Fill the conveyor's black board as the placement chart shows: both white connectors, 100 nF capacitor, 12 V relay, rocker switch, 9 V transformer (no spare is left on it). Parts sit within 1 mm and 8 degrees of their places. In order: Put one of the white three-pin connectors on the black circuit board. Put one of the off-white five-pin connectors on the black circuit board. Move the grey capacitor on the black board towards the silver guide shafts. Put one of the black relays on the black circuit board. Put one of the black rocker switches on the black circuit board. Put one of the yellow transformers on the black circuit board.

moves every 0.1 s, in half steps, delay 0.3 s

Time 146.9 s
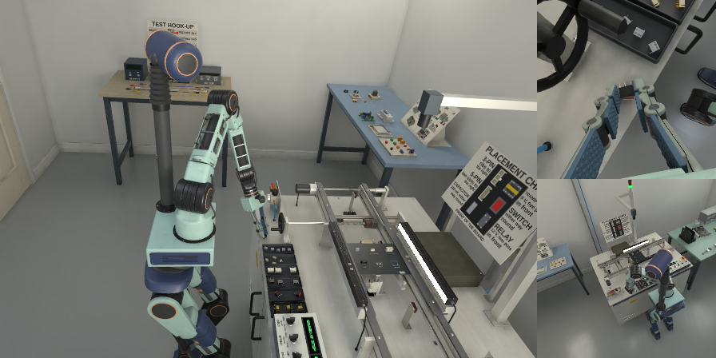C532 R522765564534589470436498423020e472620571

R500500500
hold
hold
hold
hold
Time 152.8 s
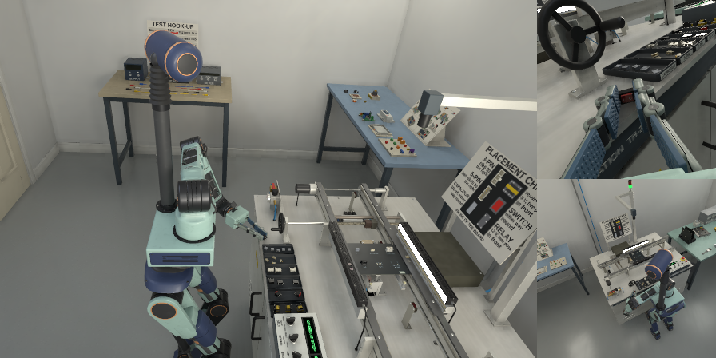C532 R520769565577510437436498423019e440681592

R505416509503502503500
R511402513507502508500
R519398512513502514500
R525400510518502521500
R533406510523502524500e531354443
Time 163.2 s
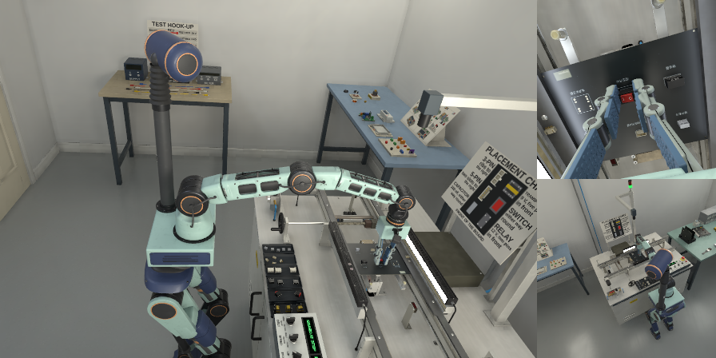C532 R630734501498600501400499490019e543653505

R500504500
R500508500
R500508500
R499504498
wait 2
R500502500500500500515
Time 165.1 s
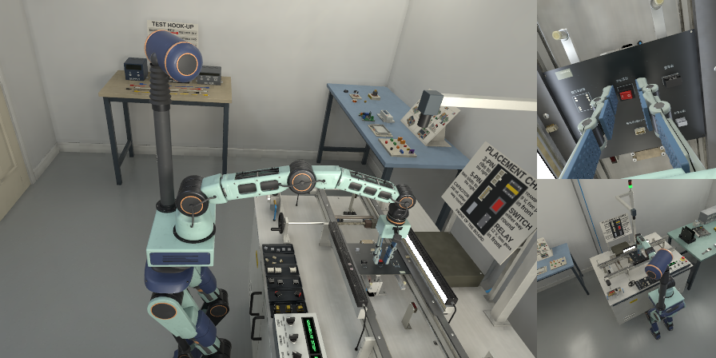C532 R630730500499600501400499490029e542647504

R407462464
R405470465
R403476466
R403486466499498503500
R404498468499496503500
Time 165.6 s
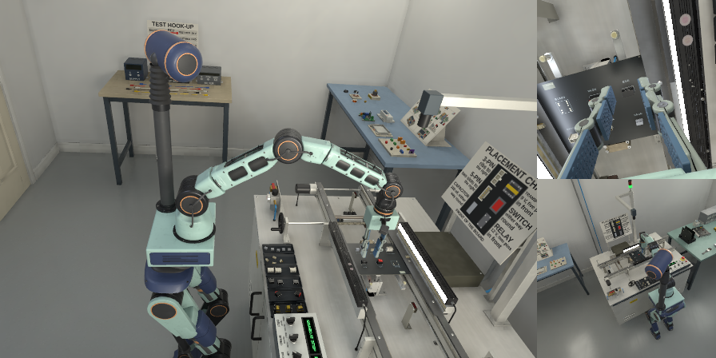C532 R612718492500600501400500490034e528622503

R403514470501492502500e444456496
R405528471501492502504
R416546470499492503500
R425562467499492503500
R438570467501492502497
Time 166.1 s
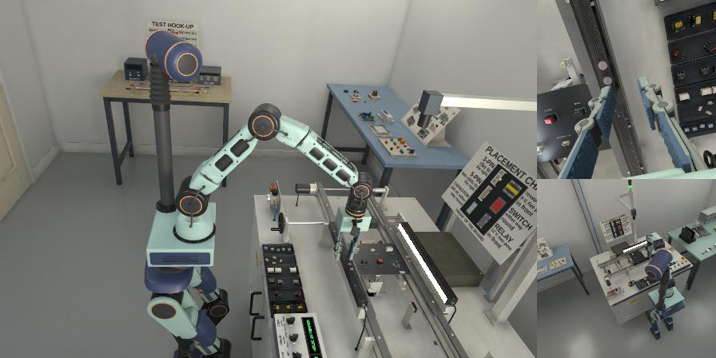C532 R585715483500600502401500487034e509604501

R443576469501492502500
R448582472501492502500
R453584474500494500500
R460580476500496500500
R472568480
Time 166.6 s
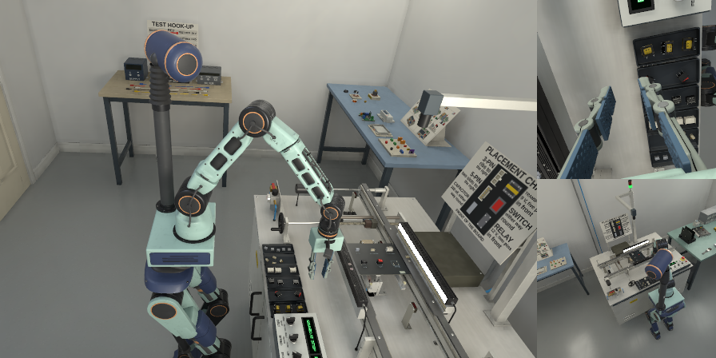C532 R565732474499600502402499479035e505601496

R483556487
R491544493
R497530497
R497520499
hold
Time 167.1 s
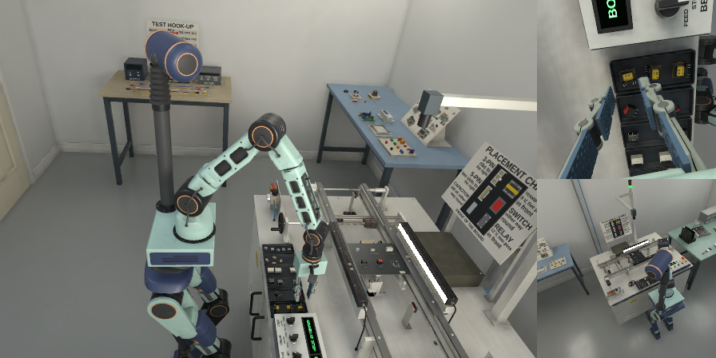C532 R556754468499600502403499476035e514609488

R500502500
hold
hold
R500514500500500500494
R501524502500500500492
R503522501
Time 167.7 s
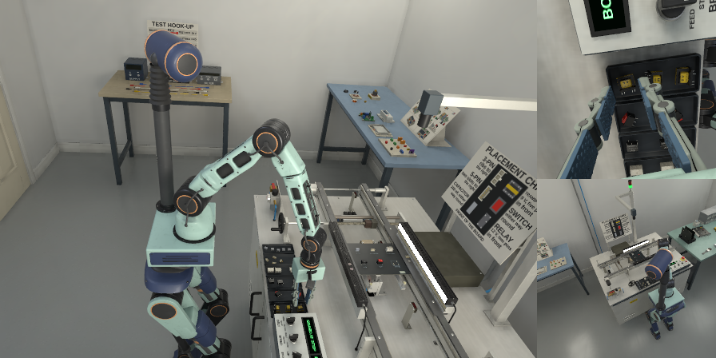C532 R556757468499600502403499476035e515611487

R502514499
hold
hold
hold
hold
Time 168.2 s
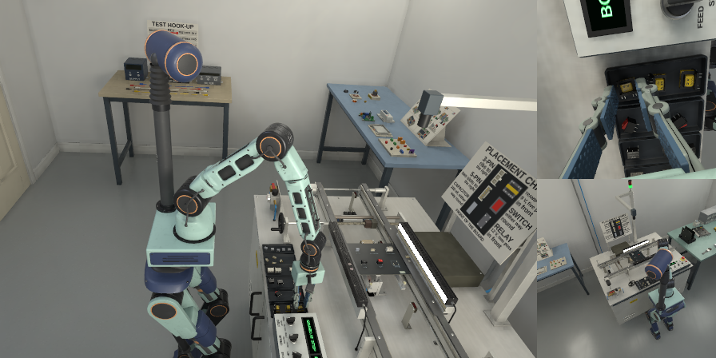C532 R556762468499600502403499476027e518614486

R500502500
R499506498
R499510498
R500512500
R501512502
R498510501
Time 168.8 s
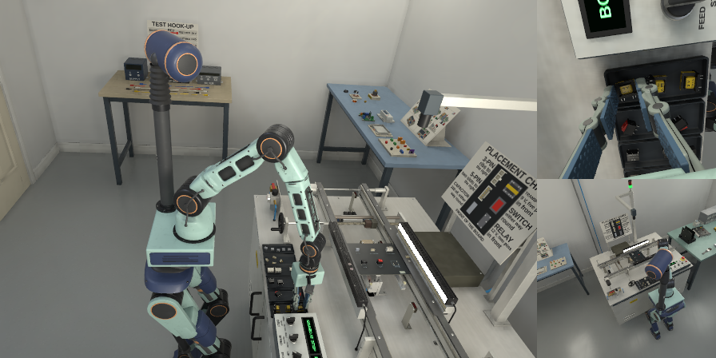C532 R556763468499600502403499476027e519614485

R498508501
hold
R500500500
hold
hold
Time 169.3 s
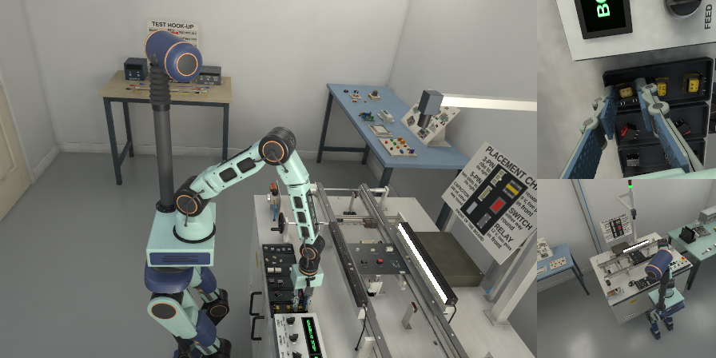C532 R556765468499600502403499476027e520616485

hold
hold
hold
R500500500500500500491
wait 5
R500502500498500501490
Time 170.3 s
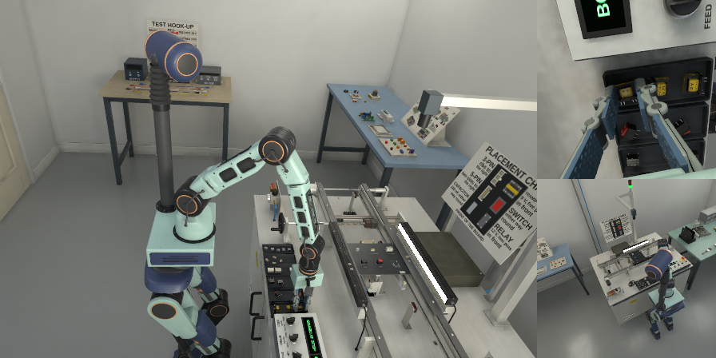C532 R556765468499600502403499476024e520616485

hold
hold
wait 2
R500490500
R501476502
R504460511
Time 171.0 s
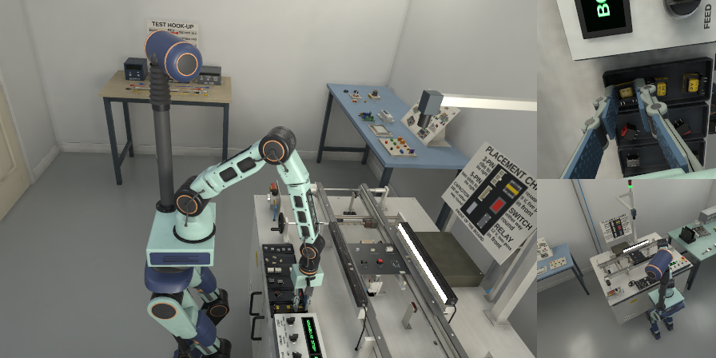C532 R556765468499600501403499476023e520616486

R509446525
R518438545499500498500
R524436564497500497500
R526440576491498493500
R529444583487496486500
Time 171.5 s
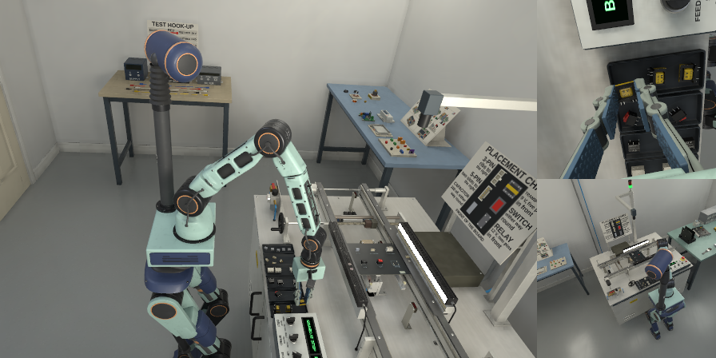C532 R557755472499600501403500476023e513608492

R528446592482494479500
R522452594479494476500
R516454596477490476500e442480588
R509458594475488477500e440486578
R500462591475488477500e441492575
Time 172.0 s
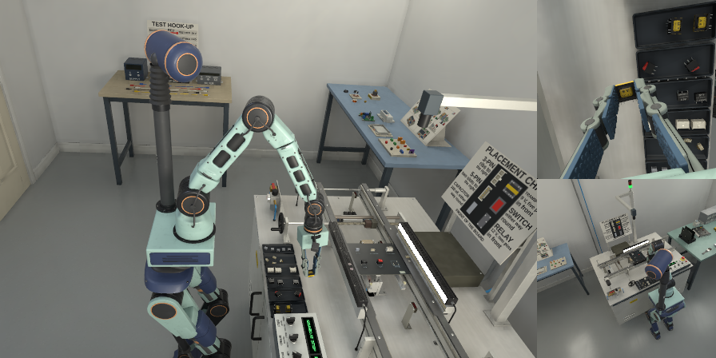C532 R565739494513599489404509473023e500599514

R490466592475488477500e442496571
R478470588473488478500e439502570
R467474583473490478500
R453480580472490480500
R442486577472490480500
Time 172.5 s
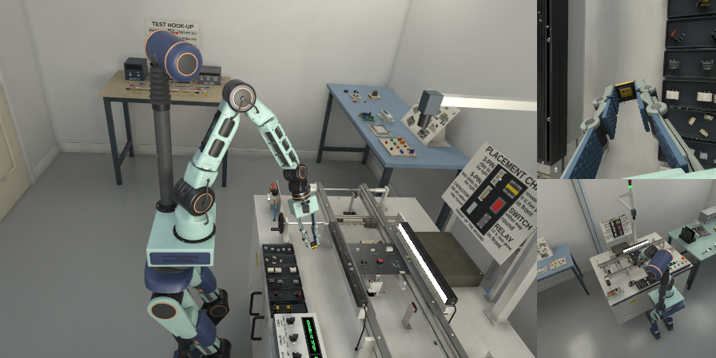C532 R565728519536588470412522458023e483597534

R435492575472490480500
R432498572470490481500
R430508567468492481500e433552589
R428516561470494481500e430566592
R430524556471494483500e436574585
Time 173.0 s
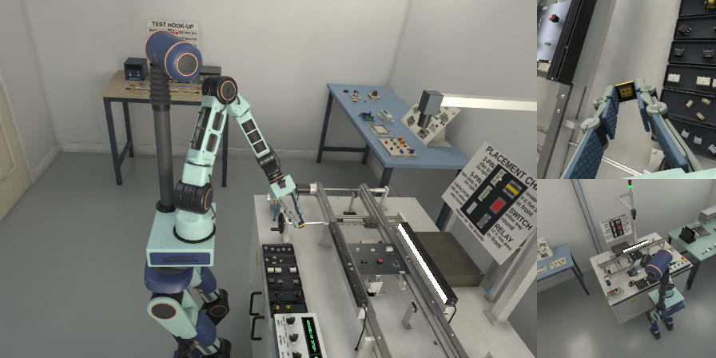C532 R550723541556569454422525443023e467603553

R437530551469494483500e445582578
R445536549469494483500
R452542546469496483500
R462546543469496483500
R468550543469496483500
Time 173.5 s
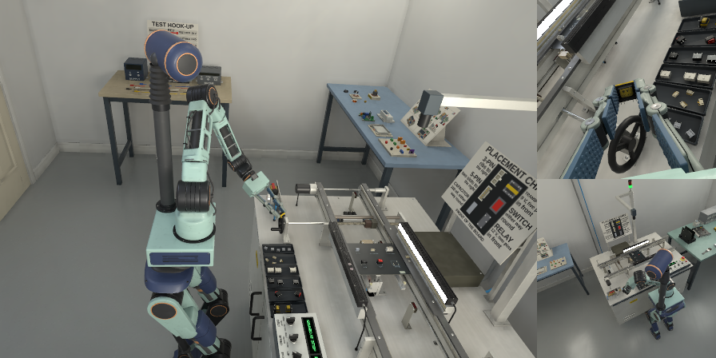C532 R533727555568545443429521433023e453619571

R474552536469496483500
R479558531467498484500
R483568529468498486500
R486578532471498489500
R491578529478498493500
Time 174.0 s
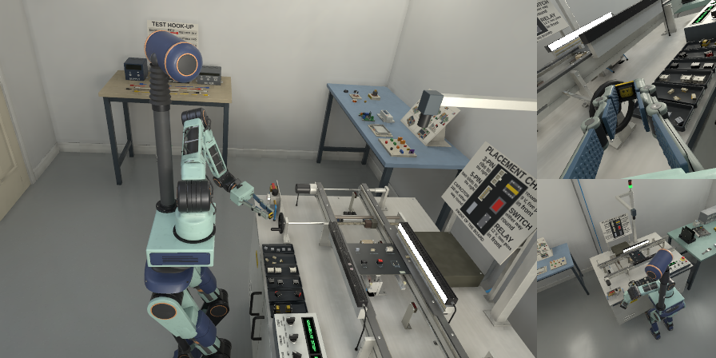C532 R522741568575511435434509425023e443658590

R496572520
R498564513498500501500
R501554508
R501538504
R499522503501498502500
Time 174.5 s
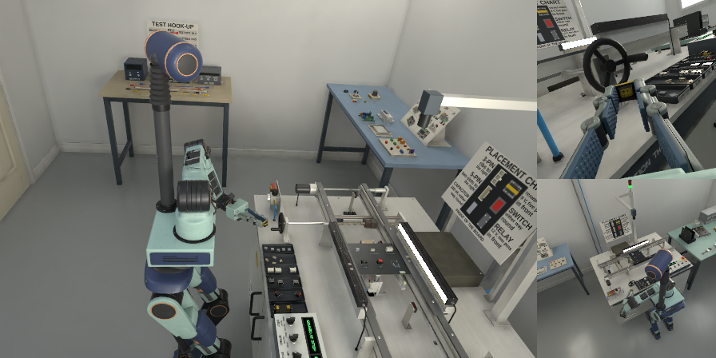C532 R519761575576492435435500424023e445689592

R499510503
hold
hold
hold
R502504499
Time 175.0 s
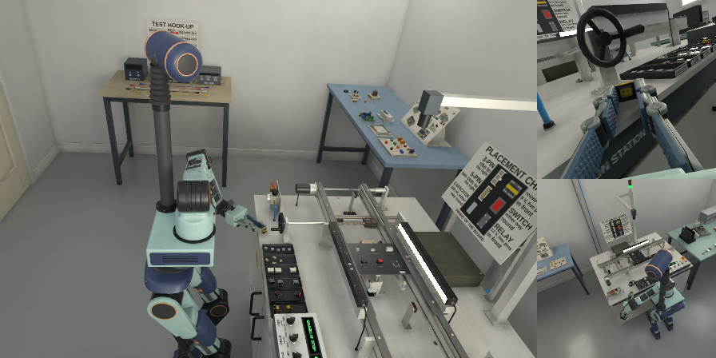C532 R519768576576493435435499424023e446695591

R502510499
R500500500
hold
hold
hold
R502500499
